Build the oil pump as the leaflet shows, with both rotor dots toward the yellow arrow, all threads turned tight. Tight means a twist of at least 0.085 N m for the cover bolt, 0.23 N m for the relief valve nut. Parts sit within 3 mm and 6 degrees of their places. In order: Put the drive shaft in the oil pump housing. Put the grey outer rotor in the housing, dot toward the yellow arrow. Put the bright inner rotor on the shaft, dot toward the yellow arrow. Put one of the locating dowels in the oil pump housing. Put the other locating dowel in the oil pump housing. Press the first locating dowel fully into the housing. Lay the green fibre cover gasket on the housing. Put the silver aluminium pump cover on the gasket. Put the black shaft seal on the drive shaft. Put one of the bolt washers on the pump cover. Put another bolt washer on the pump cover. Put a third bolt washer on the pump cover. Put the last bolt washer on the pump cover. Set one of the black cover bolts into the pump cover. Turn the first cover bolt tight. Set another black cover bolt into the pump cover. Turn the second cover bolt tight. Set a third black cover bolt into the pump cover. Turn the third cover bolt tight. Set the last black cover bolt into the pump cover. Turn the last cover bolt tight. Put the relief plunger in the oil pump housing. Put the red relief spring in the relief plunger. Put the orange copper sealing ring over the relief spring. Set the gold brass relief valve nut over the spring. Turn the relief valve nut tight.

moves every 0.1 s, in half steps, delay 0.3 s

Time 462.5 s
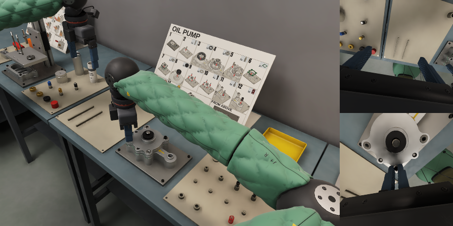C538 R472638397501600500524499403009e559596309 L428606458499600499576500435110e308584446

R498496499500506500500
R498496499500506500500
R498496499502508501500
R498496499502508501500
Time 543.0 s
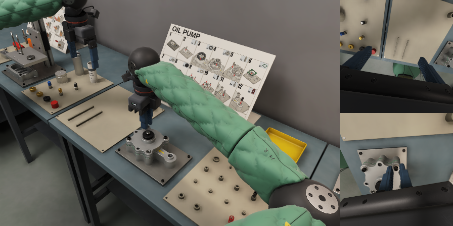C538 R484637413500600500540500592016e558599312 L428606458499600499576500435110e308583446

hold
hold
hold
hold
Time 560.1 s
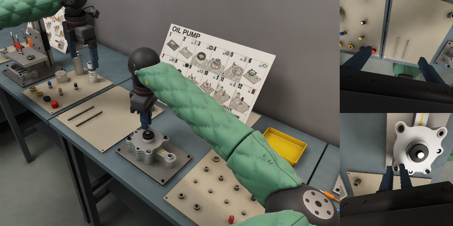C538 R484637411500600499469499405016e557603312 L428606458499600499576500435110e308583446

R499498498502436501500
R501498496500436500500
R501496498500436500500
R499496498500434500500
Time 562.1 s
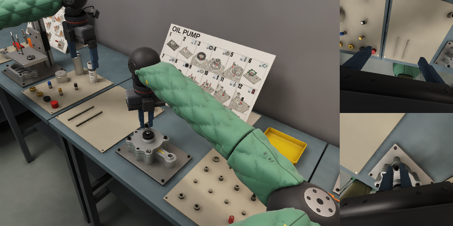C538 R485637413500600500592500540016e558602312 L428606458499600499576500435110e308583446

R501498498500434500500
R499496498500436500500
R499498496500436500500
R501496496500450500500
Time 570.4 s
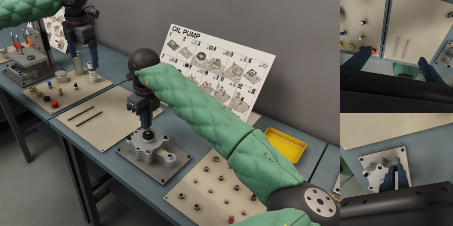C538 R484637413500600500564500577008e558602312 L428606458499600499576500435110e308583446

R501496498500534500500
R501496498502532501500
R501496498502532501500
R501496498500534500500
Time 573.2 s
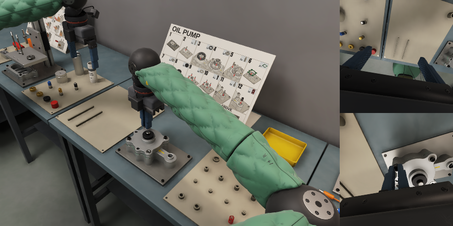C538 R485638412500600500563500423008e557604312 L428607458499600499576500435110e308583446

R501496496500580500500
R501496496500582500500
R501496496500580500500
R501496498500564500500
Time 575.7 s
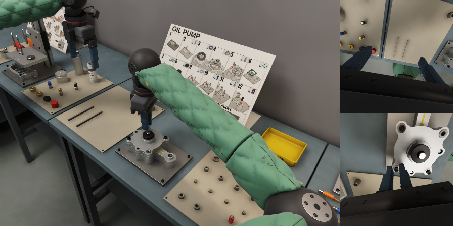C538 R484638411500600500467500406015e557605312 L428606458499600499576500435110e308583446

R501498498502436501500
R501498498500436500500
R499496498500434500500
R499496498500434500500
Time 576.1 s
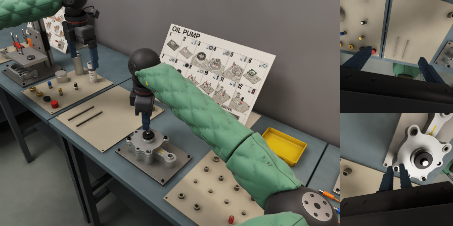C538 R484638411500600500506500400015e557605312 L428606458499600499576500435110e308583446

R499496498500434500500
R501496496500434500500
R501496496502436501500
R501498496502438501500
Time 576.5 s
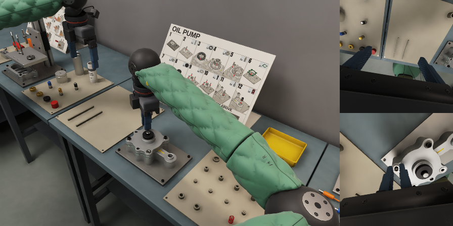C538 R485638412500600500551500414015e557604312 L428606458499600499576500435110e308583446

R501498498500434500500
R501496498500436500500
R499496498500436500500
R499496498502436501500
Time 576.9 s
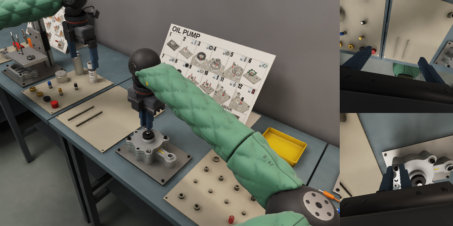C538 R485638412500600500584500446015e558604312 L428606458499600499576500435110e308583446

R501496498502436501500
R501496498500436500500
R501498498500436500500
R499498498500434500500
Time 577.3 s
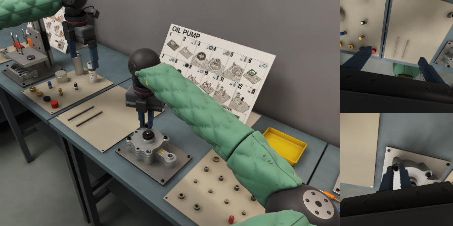C538 R485638413500600500599500489015e558603312 L428606458499600499576500435110e308583446

R501496498502434501500
R501496498502436501500
R501496496500436500500
R499498496500436500500
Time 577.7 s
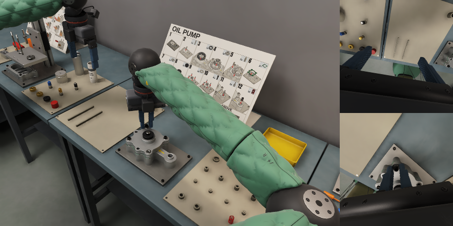C538 R485638413500600500594500535015e558603312 L428606458499600499576500435110e308583446

R499498498500436500500
R501498498500436500500
R501496498500434500500
R501496498502448501500
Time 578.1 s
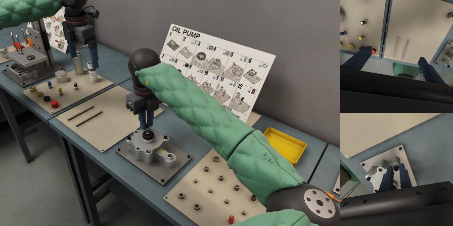C538 R484638413500600500568500573015e558603312 L428606458499600499576500435110e308583446

R499498498502474501500
hold
hold
R501496498
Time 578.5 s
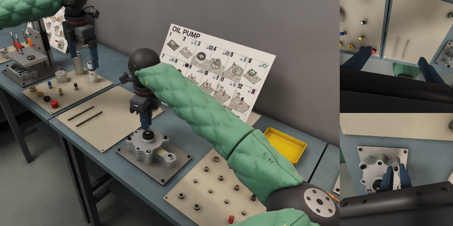C538 R484638413499600501534500594015e558602312 L428606458499600499576500435110e308583446

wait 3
R501498496500500500495
hold
hold
R499496498
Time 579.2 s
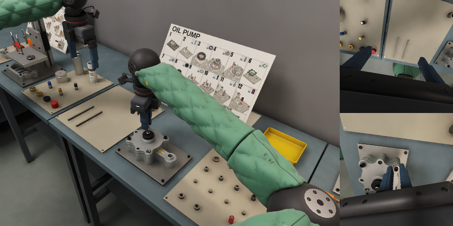C538 R484638413499600501533500594015e558602312 L428606458499600499576500435110e308583446

R499496498500500500497
hold
hold
hold
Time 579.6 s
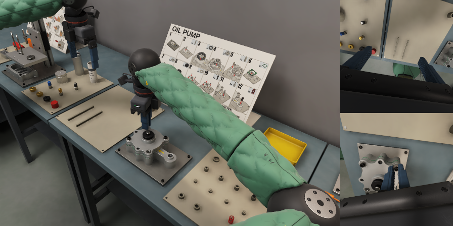C538 R484638413499600500533500594009e558602312 L428607458499600499576500435110e308583446

R499496498500500500497
hold
R501496498
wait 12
R501496498500518500500
R499496498500550500500
R499496496500574500500
R499496496500582500500
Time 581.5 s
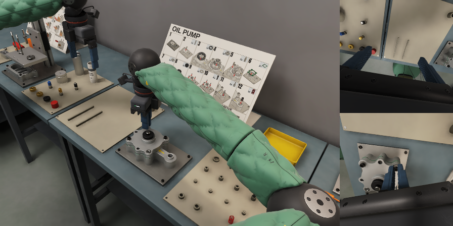C538 R484638413500600500534500594008e558602312 L428606458499600499576500435110e308583446

R499496496500584500500
R499496498500584500500
R499496498500584500500
R499496498500582500500
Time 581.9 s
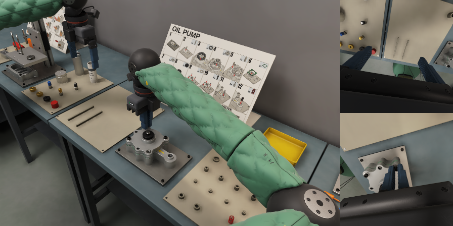C538 R484638413500600500576500565008e558603312 L428607458499600499576500435110e308583446

R501496498500584500500
R501496498500584500500
R501496498500584500500
R501496498500584500500
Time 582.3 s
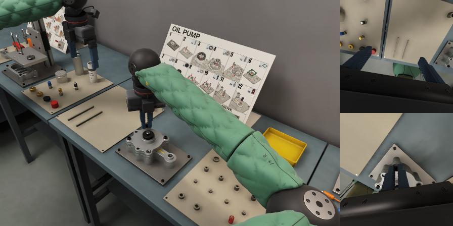C538 R485638413500600500599500511008e558604312 L428606458499600499576500435110e308583446

R501496498500584500500
R501496498500584500500
R499496498500584500500
R499496498500582500500
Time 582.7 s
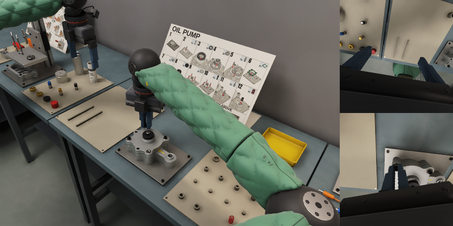C538 R485638412500600500588500453008e557604312 L428606458499600499576500435110e308583446

R499496498500582500500
R499496498500582500500
R499496498500582500500
R501496498500582500500
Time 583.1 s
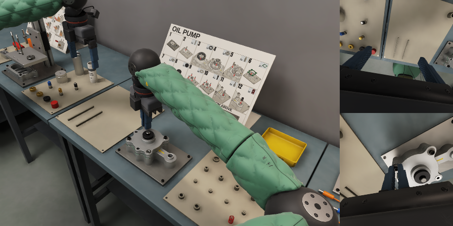C538 R485638412500600500546500411008e557605312 L428607458499600499576500435110e308583446

R501496498500584500500
R501496496500568500500
R501496496499534502500
hold
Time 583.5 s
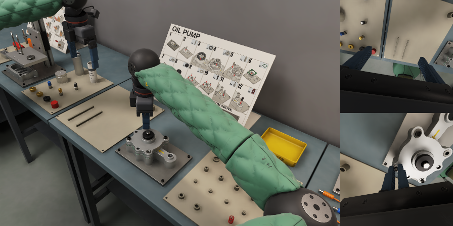C538 R484638411500600500489500401008e557606312 L428606458499600499576500435110e308583446

R501496496500500500500
hold
R501496498500500500507
hold
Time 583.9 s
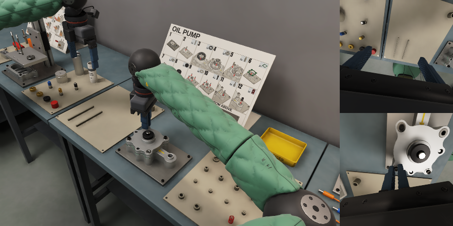C538 R484638411500600500466500406008e557607312 L428606458499600499576500435110e308583446

hold
hold
R499498498
hold
hold
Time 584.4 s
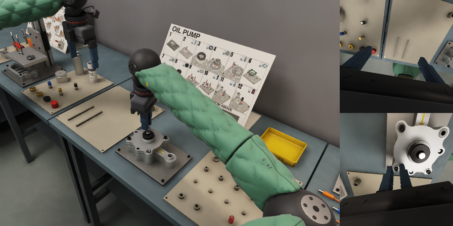C538 R484638411500600500466500406015e557607312 L428606458499600499576500435110e308583446

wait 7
R501496496500486500500
R501496496500462500500
R501496496500442500500
R501498498502434501500
R501498498502436501500
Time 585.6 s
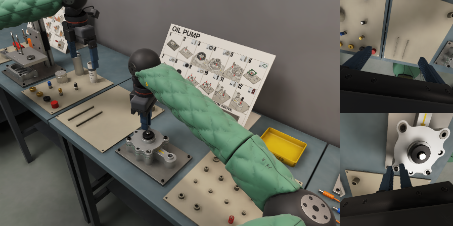C538 R484638411500600500477500403015e557606312 L428606458499600499576500435110e308583446

R499498498500436500500
R499496498500436500500
R501496498500434500500
R501498498500434500500
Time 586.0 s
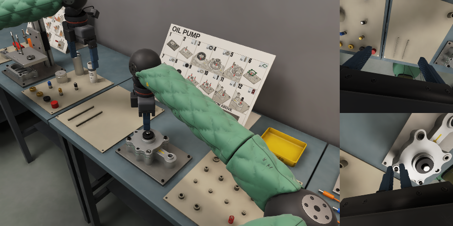C538 R485638411499600500523500403015e557606312 L428606458499600499576500435110e308583446

R501498498500436500500
R499498496500436500500
R501496496502436501500
R501496496502436501500
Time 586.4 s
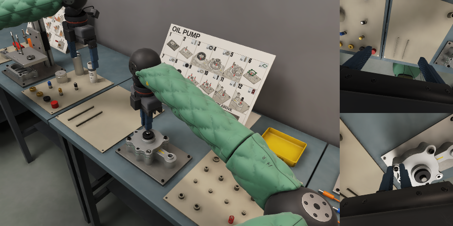C538 R485638412500600499565500424015e557605312 L428606458499600499576500435110e308583446

R501498498500436500500
R499498498500434500500
R499498498500434500500
R499496496500436500500
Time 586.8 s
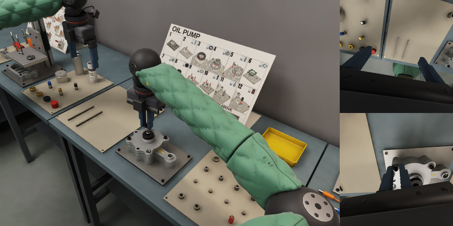C538 R485638412500600500592500461015e557605312 L428606458499600499576500435110e308583446

R501496498500436500500
R501496498502436501500
R501496498502436501500
R499496496500436500500
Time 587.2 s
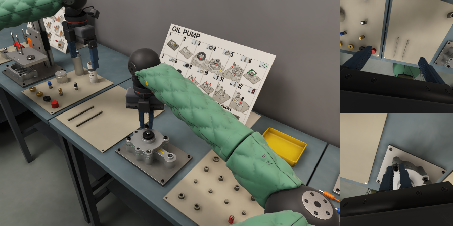C538 R485638413500600499600500507015e557604312 L428606458499600499576500435110e308583446

R499496498500436500500
R501498498500436500500
R501498498500436500500
R501496498500436500500
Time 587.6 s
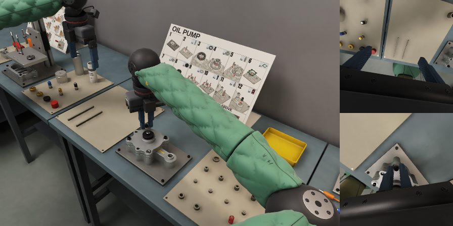C538 R484638413500600500586500551015e557603312 L428606458499600499576500435110e308583446

R501496498502434501500
R501496498502434501500
R501498496500450500500
R501496498500474500500
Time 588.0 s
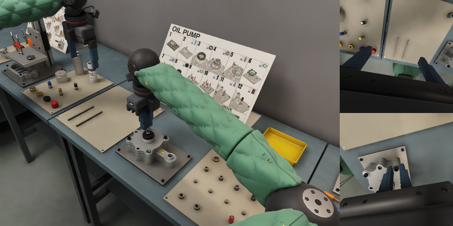C538 R484638413500600500554500584015e557603312 L428606458499600499576500435110e308583446

hold
hold
R499498496
hold
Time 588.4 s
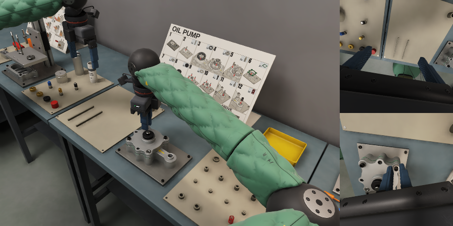C538 R484638413500600500533500594015e557603312 L428606458499600499576500435110e308583446

hold
hold
R501496498500500500495
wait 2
R499498498500500500497
hold
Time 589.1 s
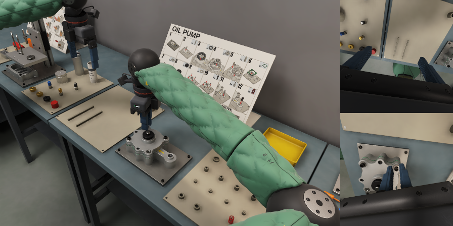C538 R484638413500600500533500594015e557603312 L428606458499600499576500435110e308583446

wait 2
R499498498500500500497
hold
R501498498
hold
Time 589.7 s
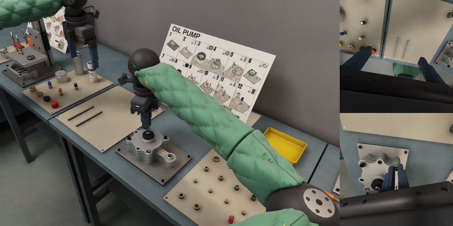C538 R484638413500600500533500594008e557603312 L428606458499600499576500435110e308583446

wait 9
R501496498500518500500
R501496496500550500500
R499496496500574500500
R499496496500582500500
R499496498500586500500
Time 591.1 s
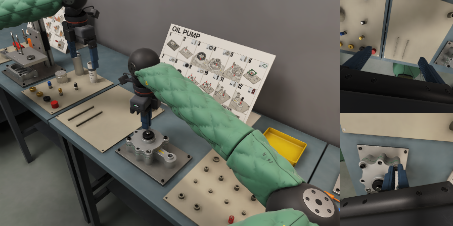C538 R484638413500600500548500588008e557603312 L428607458499600499576500435110e308583446

R499496498500584500500
R499496498500582500500
R501496496500584500500
R501496496500582500500
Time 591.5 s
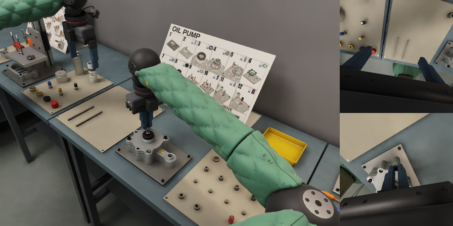C538 R485638413500600499589500546008e557604312 L428606458499600499576500435110e308583446

R501496498500584500500
R499496498500582500500
R499496498500584500500
R499496498500584500500
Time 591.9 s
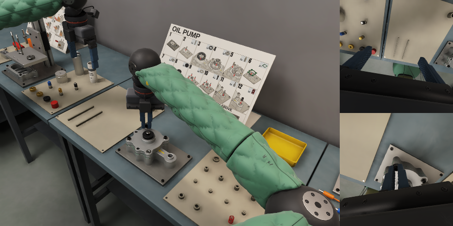C538 R485638413499600500599501488008e557604312 L428606458499600499576500435110e308583446

R501496498500582500500
R501496498500582500500
R501496498500582500500
R501496498498586499500
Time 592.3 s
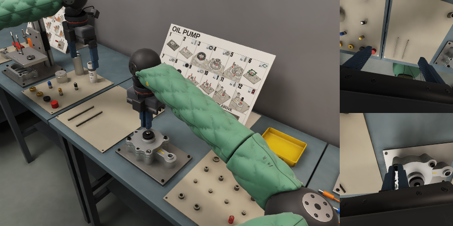C538 R485638412499600500575501434008e557605312 L428606458499600499576500435110e308583446

R501496498498584499500
R501496498500584500500
R501496498500584500500
R501496498500584500500
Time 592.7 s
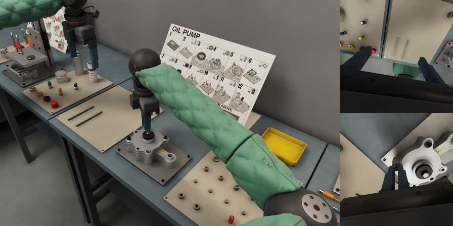C538 R484638412499600499525500403008e557606312 L428606458499600499576500435110e308583446

R501496498500566500500
R501496498500534500500
hold
hold
